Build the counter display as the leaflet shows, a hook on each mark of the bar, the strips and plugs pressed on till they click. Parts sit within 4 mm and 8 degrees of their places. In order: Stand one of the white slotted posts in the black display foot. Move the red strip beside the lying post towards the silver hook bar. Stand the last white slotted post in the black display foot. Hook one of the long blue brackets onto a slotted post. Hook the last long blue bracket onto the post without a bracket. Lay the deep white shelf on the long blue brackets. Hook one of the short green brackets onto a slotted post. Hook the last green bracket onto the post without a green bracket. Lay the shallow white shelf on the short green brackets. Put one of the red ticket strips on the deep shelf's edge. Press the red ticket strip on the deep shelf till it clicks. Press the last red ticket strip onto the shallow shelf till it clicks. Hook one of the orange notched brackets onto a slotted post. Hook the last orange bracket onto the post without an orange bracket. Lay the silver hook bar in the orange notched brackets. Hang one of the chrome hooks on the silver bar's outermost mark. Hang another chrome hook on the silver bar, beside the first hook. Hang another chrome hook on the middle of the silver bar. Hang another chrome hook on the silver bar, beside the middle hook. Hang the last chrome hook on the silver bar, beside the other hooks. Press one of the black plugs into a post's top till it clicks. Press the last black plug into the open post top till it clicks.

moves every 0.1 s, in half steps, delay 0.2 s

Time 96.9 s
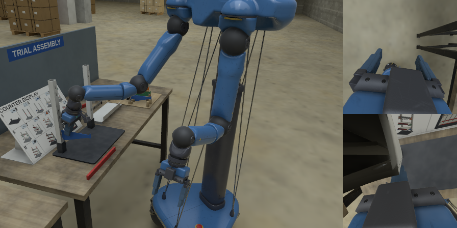C525 R382670542469595508525500597002e465617584 L506672438480594472412496548094e562637518

hold
R498498504
R494502503
R494504503
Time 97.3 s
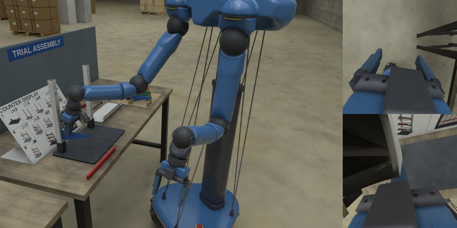C525 R382670542469595508525500597002e465616584 L507672438480594472412496548094e562637518

R494506501
R494508501
R494508501
R494506501
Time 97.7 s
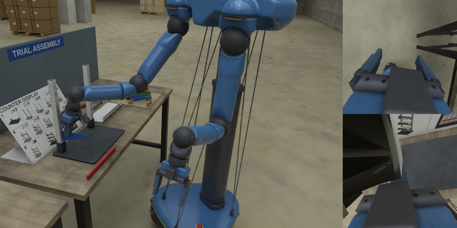C525 R382671542470595508525500597002e465616584 L507672437480594472412496548094e562637518

R496508501
hold
R496504501
hold
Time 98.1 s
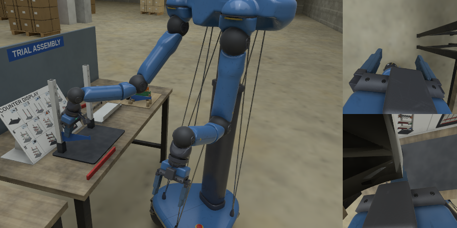C525 R382672542469595508525500597002e465616584 L507672437480594472412496548094e562637518

R496504501
hold
hold
R498500500500500500500
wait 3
R500498500
hold
R500500500
